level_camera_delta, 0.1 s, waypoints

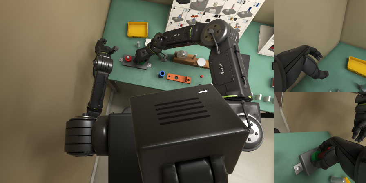R 25 950 313, -3 100 1, -95 -2 -31, 30, tips 14 15 105, 20 57 105, 5 58 105, -8 34 48, -18 33 44. L -147 859 370, 37 82 45, 77 0 -64, 44, tips 13 -11 104, 20 -68 105, 5 -67 105, -8 -34 55, -18 -33 51. Base. Camera 1004, 0 99 15, 100 0 0

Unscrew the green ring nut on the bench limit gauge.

R504501503500393497484t498529491i499493498m500493498r500501499l500501500 L499500500501501499501t500501500i500500500m500500500r500500500l500500500 B501501500
